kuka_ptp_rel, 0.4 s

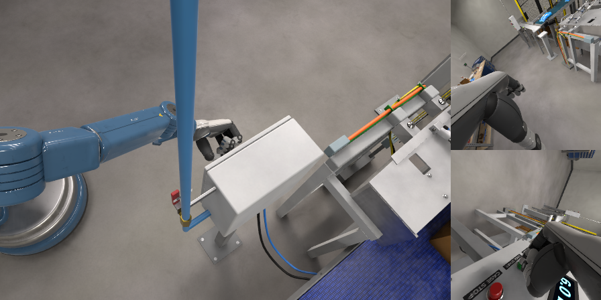R joints -51 125 16 94 35 -41 24, 797 -722 1087, 17 -86 -48, 88 36 -32, 0, tips 30 62 114, 25 68 177, 9 62 106, -14 57 94, -31 55 85. L joints 96 11 -59 101 61 -116 74, 669 -85 1414, 0 0 -100, -100 0 0, 136, tips 21 15 175, 30 -149 177, 6 -149 178, -18 -150 173, -40 -147 146. Torso joints 480. Camera 448 -985 2070, 33 28 -90, 81 -58 11

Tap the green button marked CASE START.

R: PTP_REL {A1 -0.61, A2 2.03, A3 1.72, A4 3.47, A5 0.12, A6 -4.24, A7 2.46}
L: PTP_REL {A1 -0.08, A2 0.23, A3 0.10, A4 0.18, A5 0.04, A6 0.02, A7 -0.07}
